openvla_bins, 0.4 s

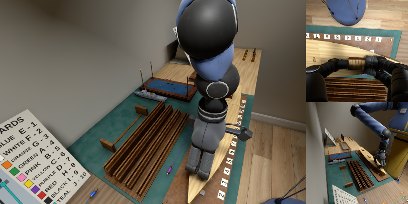R 152 167 443, 12 79 60, -53 56 -64, 39, tips 0 -32 159, 15 29 160, -15 29 160. Base. Camera 509, -12 -79 -59

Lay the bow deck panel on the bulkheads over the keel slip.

128 131 130 128 128 128 58 128 121 130 128 133 130 128 133 130 128 128 128
